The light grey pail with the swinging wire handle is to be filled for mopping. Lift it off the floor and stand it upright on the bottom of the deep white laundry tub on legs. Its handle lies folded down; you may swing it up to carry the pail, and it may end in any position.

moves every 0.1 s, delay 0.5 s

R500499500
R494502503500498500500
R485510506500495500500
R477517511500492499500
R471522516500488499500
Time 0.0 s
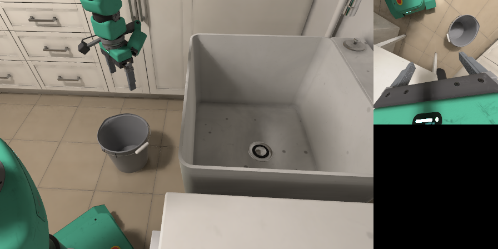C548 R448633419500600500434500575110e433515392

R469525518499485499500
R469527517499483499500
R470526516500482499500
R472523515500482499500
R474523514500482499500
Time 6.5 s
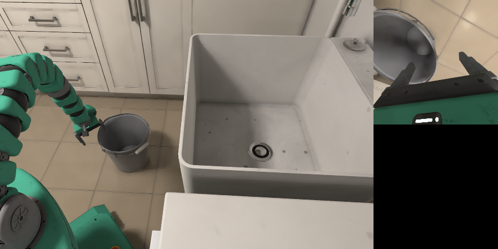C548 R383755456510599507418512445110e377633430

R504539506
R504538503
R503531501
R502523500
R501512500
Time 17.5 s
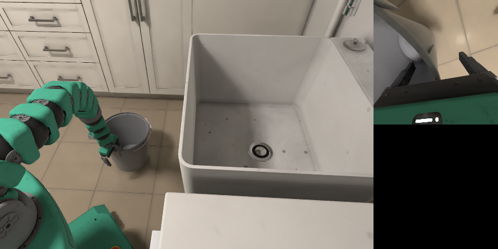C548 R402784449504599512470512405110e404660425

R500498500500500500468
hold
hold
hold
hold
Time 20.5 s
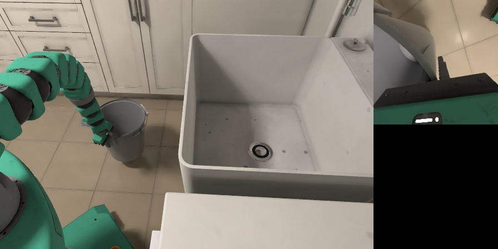C548 R402758448503599512470513405014e403635425

R504468496e498470502
R504470496
R505469498
R505470498
R504472494e481489449
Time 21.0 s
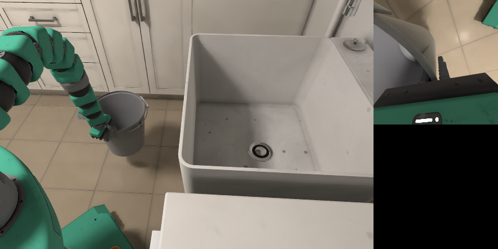C548 R405740444502599514470514406014e402616425

R504472494e471491448
R490471486e462490445
R480464473e455482443
R477456466e452475446
R479449465e449468452
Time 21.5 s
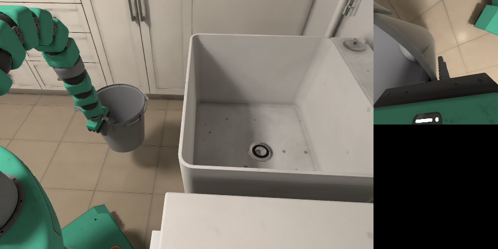C548 R408725441504599512471513405014e403601425

R487435472e450457458
R494421477
R503408483
R508407489
R510414487
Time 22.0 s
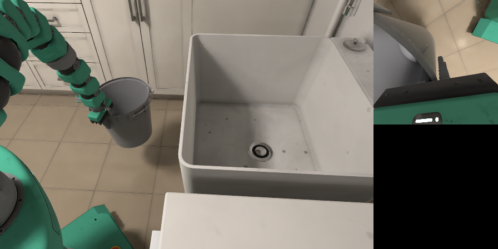C548 R414713440511599508469511406014e396592419

R510423485
R507435484
R505447485e510443488
R506450485e518439488
R506444482e511447479
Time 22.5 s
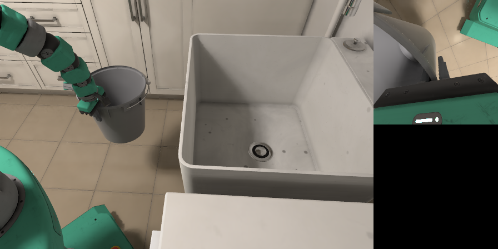C548 R414684427503599511470511405014e381573403

R506443482e498463474
R508447483e496466473
R507447482e500463473
R506447483e497467473
R507447482e494474475
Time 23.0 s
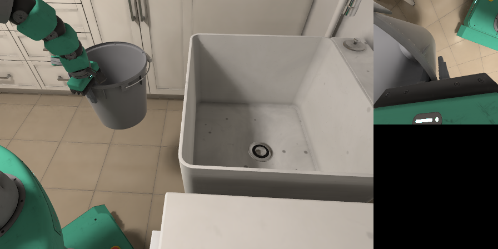C548 R420651418503599512470513405014e379547391

R508448481e494476476
R509448480e496477478
R510448479e498476479
R511448479502502499500e500475480
R512449479502504498500e501475482
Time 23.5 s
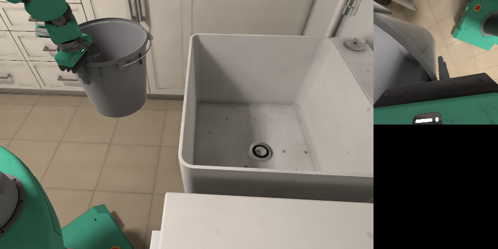C548 R426622408503599512471512405014e378527377

R513450478502505498500
R514450477502506499500
R516451478502507499500
R519453479502508499500
R523454478502509499500e516478489
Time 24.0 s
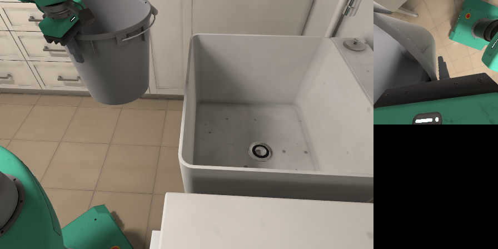C548 R433595396503599512469512406014e377515365

R525455477502510499500e519478489
R531460475502512498500e523478486
R535465474503513498500e528479483
R541472475502513498500e534483484
R545479475502514498500e539488485
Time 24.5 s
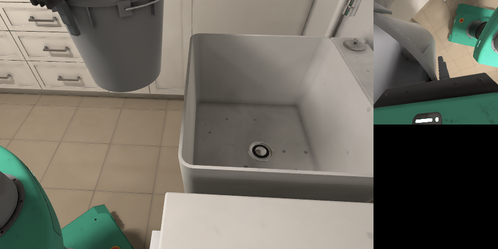C548 R443569383505599511457512410014e382501357

R549488477502513498500e542492485
R550495477502513498500e544496485
R552498480502512498500e546499485
R551499481502511497500e546500483
R551501480502509497500e545502481
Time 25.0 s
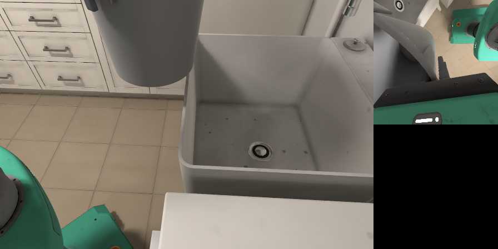C548 R463552370506599509437511423014e398491352

R548505479502508498500e543506481
R545516480502507498500e539511485
R538528484502506497500e532514490
R526539488501504498500e520515498
R515546493501503498500e512516505
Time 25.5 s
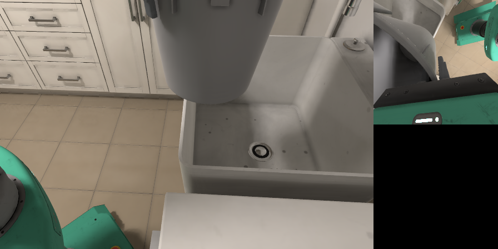C548 R492551359508599507421511440014e425490345

R506551498e506519511
R501552500e504521513
R502549504e509520511
R507545506e514520508
R512544509e518523508
